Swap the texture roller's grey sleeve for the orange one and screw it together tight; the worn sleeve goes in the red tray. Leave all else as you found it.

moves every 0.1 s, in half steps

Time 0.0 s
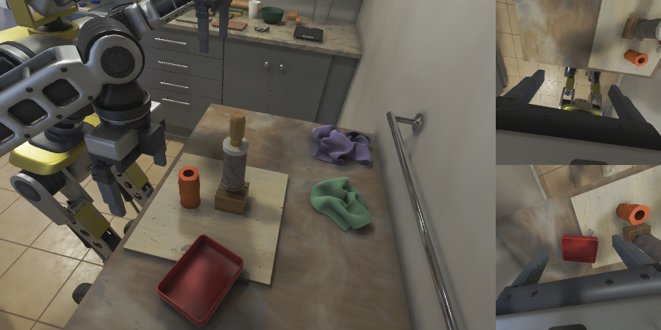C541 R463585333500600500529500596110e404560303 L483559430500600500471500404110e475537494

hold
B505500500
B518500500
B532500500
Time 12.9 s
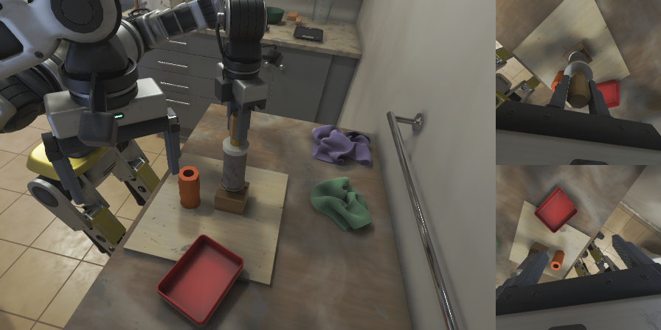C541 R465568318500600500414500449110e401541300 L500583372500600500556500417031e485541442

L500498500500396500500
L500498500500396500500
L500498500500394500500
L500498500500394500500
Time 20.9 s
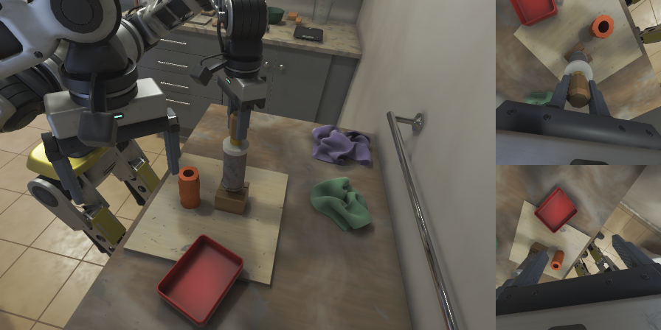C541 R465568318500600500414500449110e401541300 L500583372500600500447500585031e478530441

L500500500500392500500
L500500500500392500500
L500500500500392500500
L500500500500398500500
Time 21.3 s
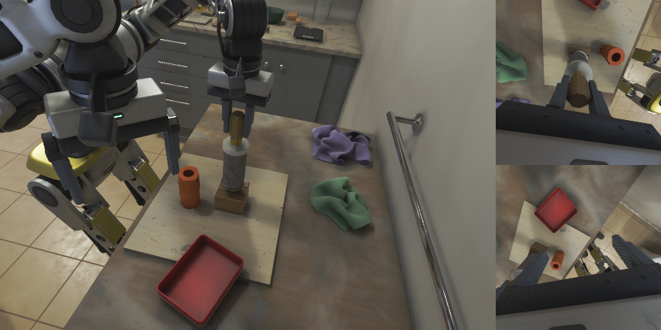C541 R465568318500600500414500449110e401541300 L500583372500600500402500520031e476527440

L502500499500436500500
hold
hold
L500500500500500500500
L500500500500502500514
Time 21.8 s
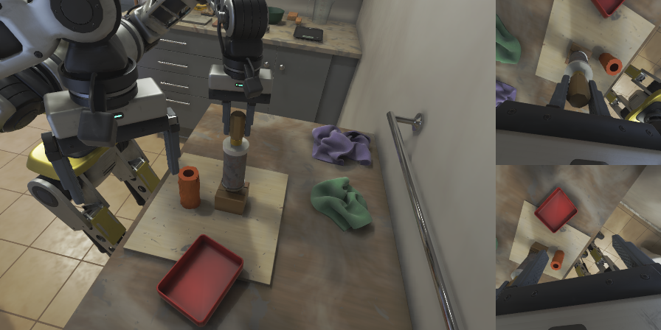C541 R465568318500600500414500449110e401541300 L500583372500600500400500501031e474527439

L500500500500520500500
L500500500500542500500
L500500500500570500500e504506502
L500500500500594500500
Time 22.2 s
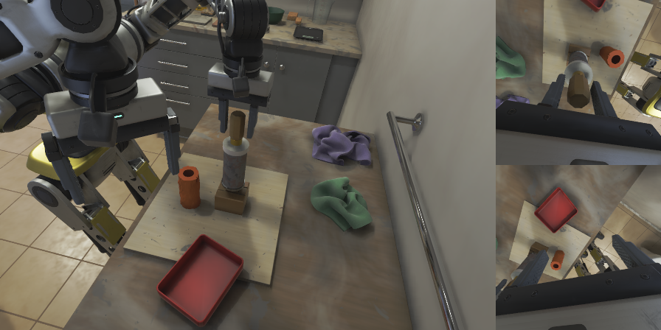C541 R465568318500600500414500449110e401541300 L500583372500600500403500524045e475528440

L500500500499606498500
L500500500499608498500
L500500500500606500500
L500500500500606500500
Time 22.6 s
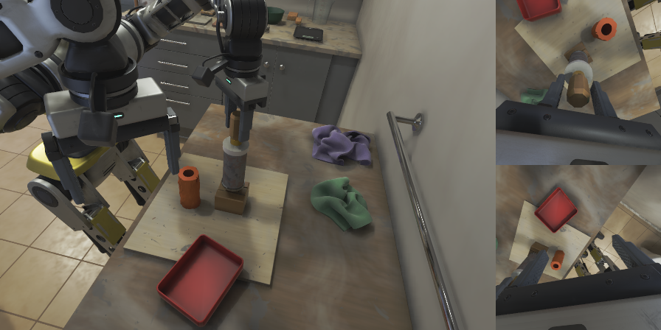C541 R465568318500600500414500449110e401541300 L500583372500600500457500590045e479531441

L500500500500608500500
L500500500500608500500
L500500500499608498500
L500502500500608500500
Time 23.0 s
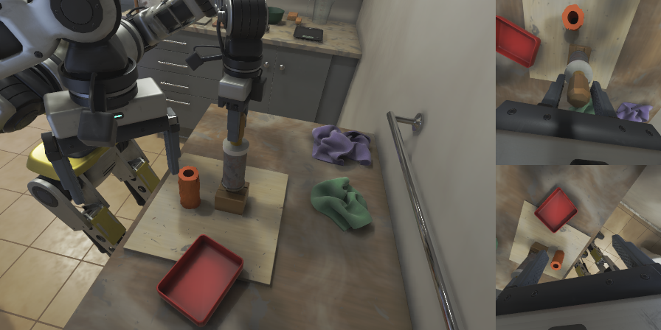C541 R465568318500600500414500449110e401541300 L500583372500600499527501596045e481534442

L500500500500606500500
L499500498500606500500e504508499
L500500500500608500500
L500500500500608500500
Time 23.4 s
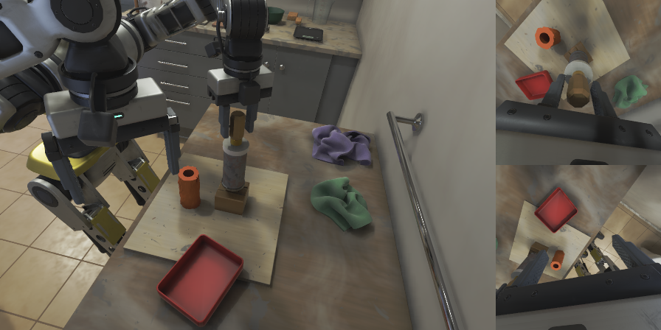C541 R465568318500600500414500449110e401541300 L500583372500600500589500546045e483537442

L500500500500608500500
L500500500499608498500
L500500500500608500500
L500500500500606500500
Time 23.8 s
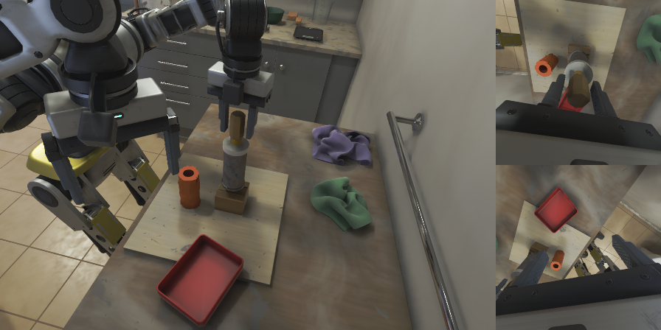C541 R465568318500600500414500449110e401541300 L500583372500600500590500457045e485540442

L499502498500606500500
L500500500500608500500
L500500500500608500500
L500500500500608500500
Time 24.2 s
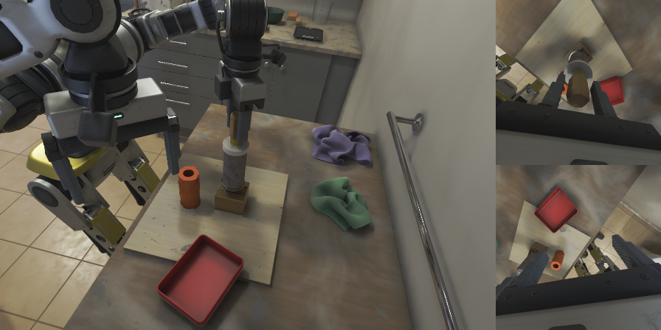C541 R465568318500600500414500449110e401541300 L500583372500600500531500405045e486543441

L501500502500608500500e502502499
L500500500500608500500
L500500500500606500500
L500500500500600500500
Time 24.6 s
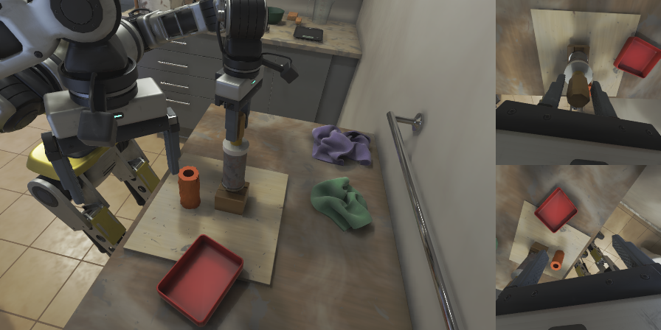C541 R465568318500600500414500449110e401541300 L500583372500600500452500412045e486544441

L500500500500562500500
L500500500500522500500
hold
hold
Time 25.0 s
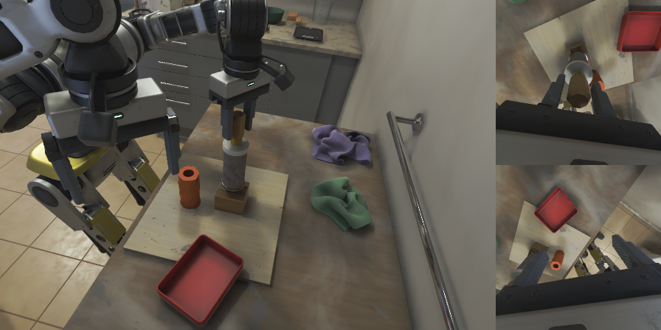C541 R465568318500600500414500449110e401541300 L500583372500600500429500429045e487545441

L500500500500486500477
L500500500500466500500
L500500500500434500500
L500500500500406500500
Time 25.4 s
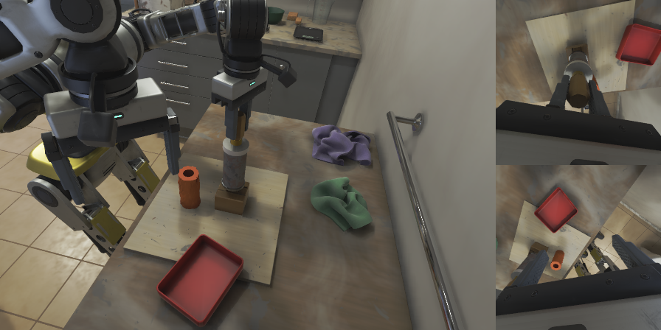C541 R465568318500600500414500449110e401541300 L500583372500600500451500413031e487544441

L500500500500394500500
L500500500500392500500
L500500500500390500500
L500500500500390500500
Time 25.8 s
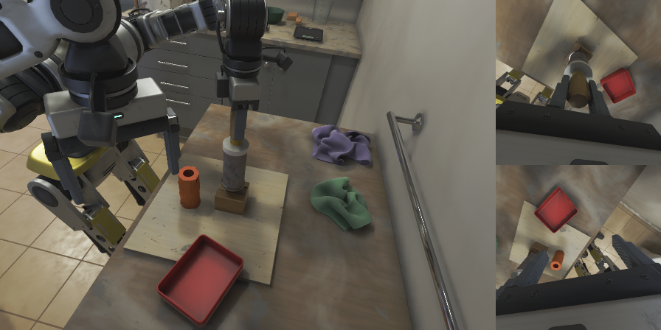C541 R465568318500600500414500449110e401541300 L500583372500600500519500402031e486542442

L500500500500392500500e493484501
L500500500501392502500
L500500500501390502500
L500500500500390500500
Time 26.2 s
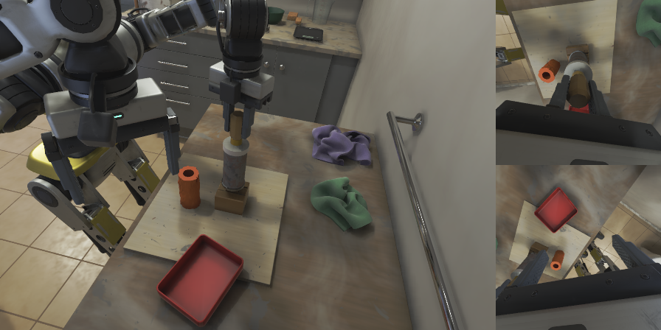C541 R465568318500600500414500449110e401541300 L501583372500600500590500457031e485540442

L498500501500390500500
L500500500500390500500
L500500500500392500500
L500500500500392500500
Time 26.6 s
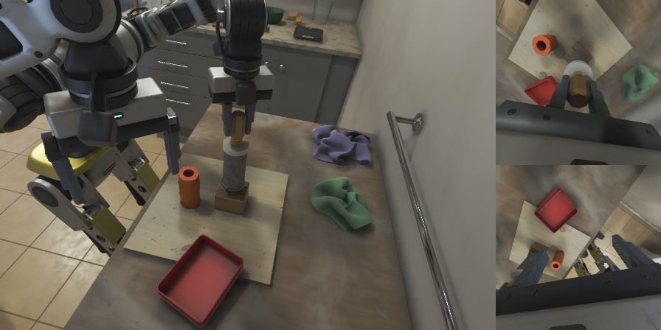C541 R465568318500600500414500449110e401541300 L500583372500600500596500528031e483537442

L499500498500390500500e489482499
L500500500498390501500
L500500500498390501500
L502500499500390500500
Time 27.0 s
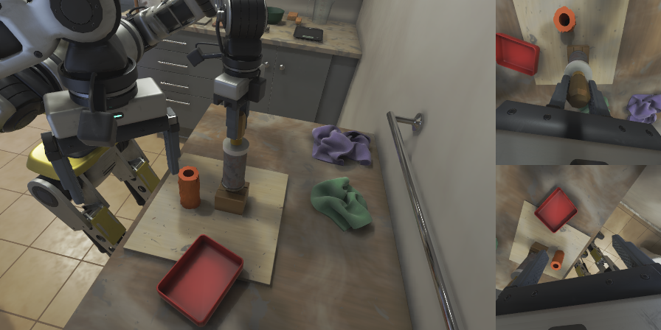C541 R465568318500600500414500449110e401541300 L500583372500600500535500594031e481534442

L500500497500392500500
L500500500500392500500
L500500500500390500500e483482498
L500500500500390500500
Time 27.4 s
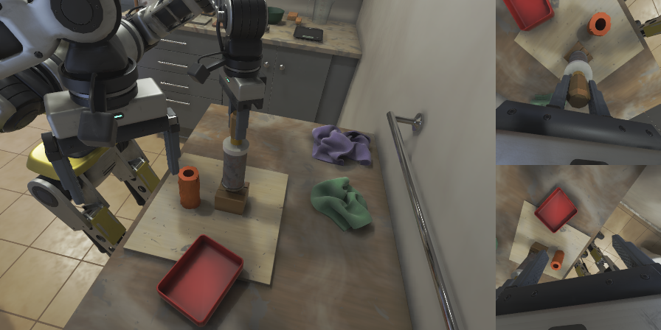C541 R465568318500600500414500449110e401541300 L500583372500600500454500589031e478531441

L500500500500392500500
L500500500500392500500
L500500500500390500500
L500500500500398500500
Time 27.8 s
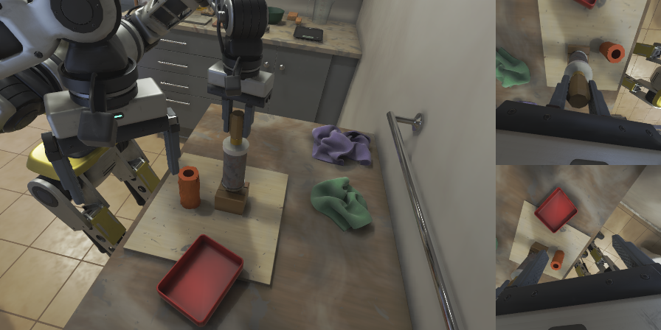C541 R465568318500600500414500449110e401541300 L500583372500600500407500536031e475528440

L500500500500436500500
hold
hold
hold
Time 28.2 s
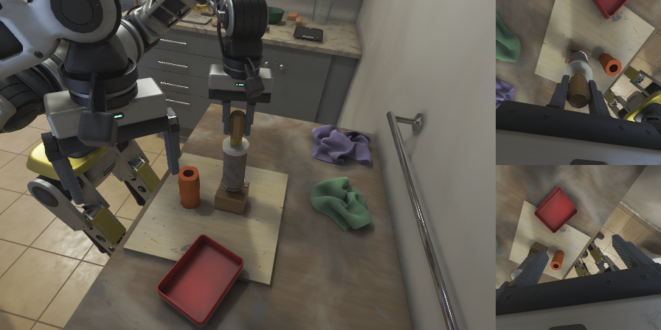C541 R465568318500600500414500449110e401541300 L500583372500600500400500498031e474527439

L500500500500520500514
L500500500500542500500
L501500502500570500500
L501500502499596498500
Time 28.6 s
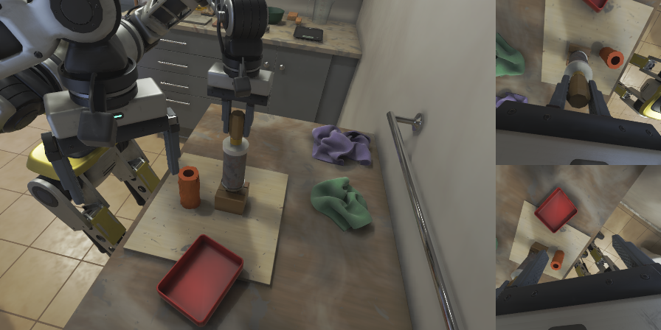C541 R465568318500600500414500449110e401541300 L500583372500600500402500520031e476528440

L500500500499606498500
L502500499500608500500
L502500499500608500500e508512501
L500500500500608500500
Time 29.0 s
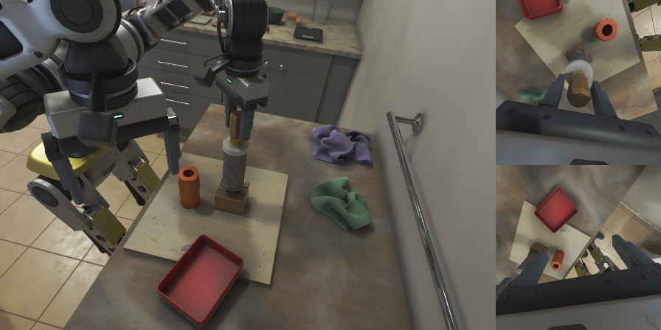C541 R465568318500600500414500449110e401541300 L501583372500600500455500589045e479531441

L497500500500608500500
L500500500500608500500
L502500499500608500500
L500500500500608500500
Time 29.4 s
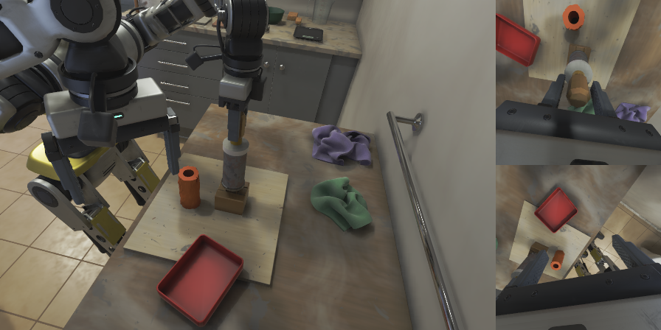C541 R465568318500600500414500449110e401541300 L500582372500600500535500594045e481534441

L500500500499606498500
L500500500500606500500
L500500500500608500500
L500502500500608500500
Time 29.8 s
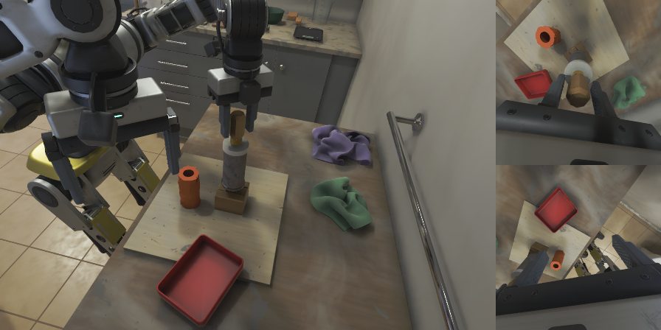C541 R465568318500600500414500449110e401541300 L500582372500600500592500539045e483537442

L500500500500608500500
L500500500500608500500e504506499
L500500500500608500500
L500500500500608500500
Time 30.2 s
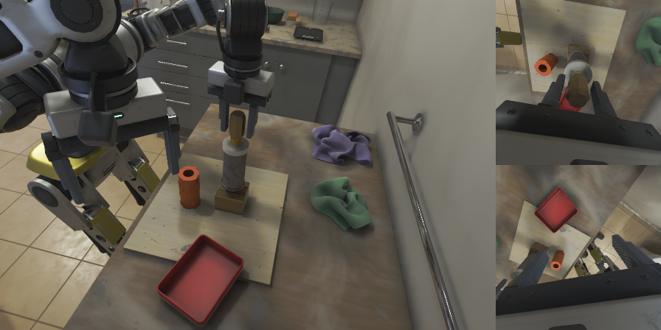C541 R465568318500600500414500449110e401541300 L500582372500600500591500459045e484539442

L500502500500608500500
L500500500500608500500
L500500500500608500500
L500500500500606500500
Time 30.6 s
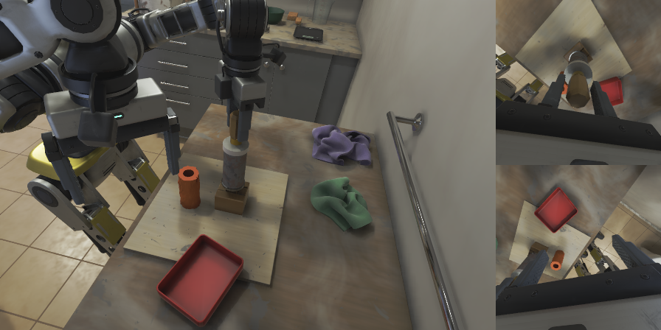C541 R465568318500600500414500449110e401541300 L500582372500600500532500405045e486542441

L500500500500606500500
L500500500500608500500
L500500500500608500500
L500500500500600500500
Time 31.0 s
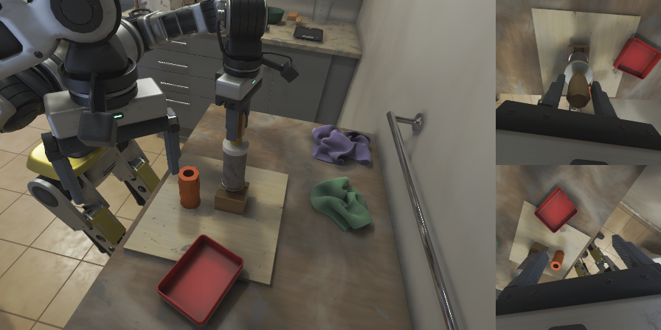C541 R465568318500600500414500449110e401541300 L500583372500600500462500407045e487544441

L500500500500562500500
L500500500500522500500
L500500500
hold
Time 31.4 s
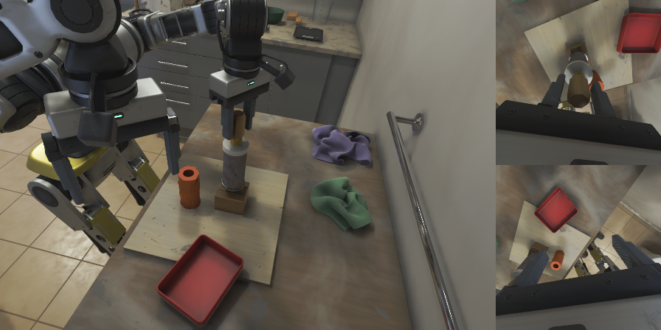C541 R465568318500600500414500449110e401541300 L500582372500600500431500428045e487545441

L500500500500498500477
L500500500500486500500
L500500500500468500500
L500500500500438500500e496488498
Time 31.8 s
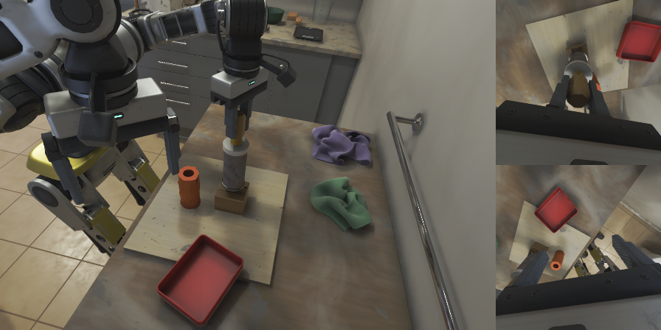C541 R465568318500600500414500449110e401541300 L500582372500600500444500417031e487545441

L500500500501410502500
L500500500501398502500
L498500501500396500500
L498500501500396500500
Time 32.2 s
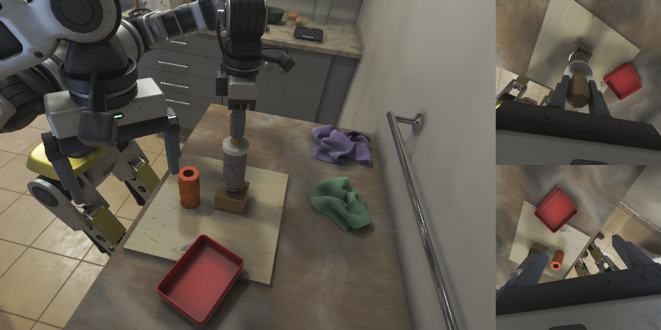C541 R465568318500600500414500449110e401541300 L500582372500600500518500402031e486543441

L500500500500396500500
L500500500501394502500
L500500500500394500500
L500500500500396500500
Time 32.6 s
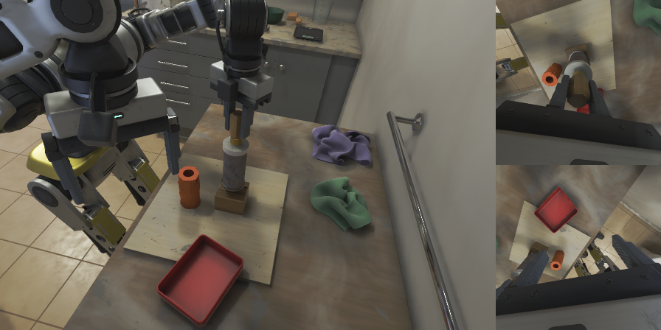C541 R465568318500600500414500449110e401541300 L500582372500600500577500436031e485541441

L500500500498396501500e494484499
L500500500500396500500
L499500498500396500500
L500500500500394500500
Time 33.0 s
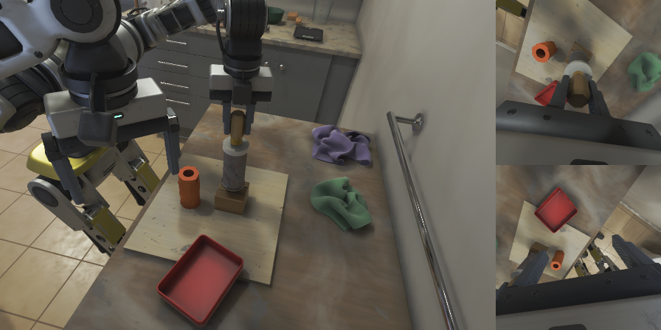C541 R465568318500600500414500449110e401541300 L500582372500600500598500519031e484538442

L500500500498394501500
L502500499500396500500
L500500497500396500500
L500500500500396500500
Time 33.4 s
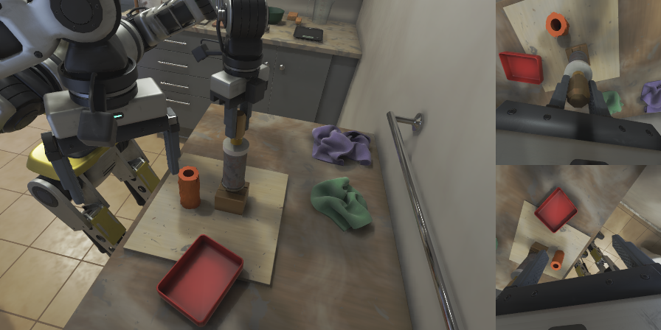C541 R465568318500600500414500449110e401541300 L500582372500600500555500584031e482536441

L500500500499396498500e488480501
L500500500500394500500
L502500499500394500500
L502500499500396500500
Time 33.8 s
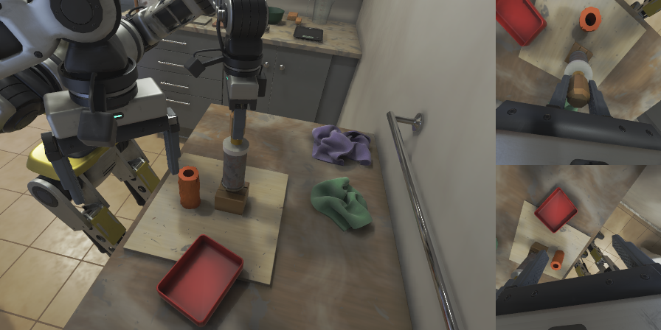C541 R465568318500600500414500449110e401541300 L500582372500600500479500598031e480532441

L500500500500396500500
L500500500500396500500
L500500500500396500500
L500500500500396500500
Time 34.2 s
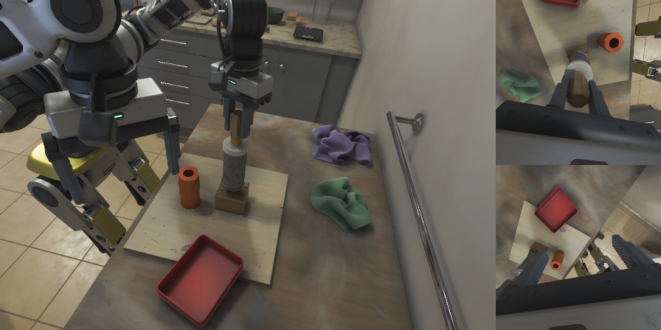C541 R465568318500600500414500449110e401541300 L500582372500600500415500553031e477529441

L500500500500400500500
L501498502500420500500e484484495
L500498500500444500500
L500492500500472500500
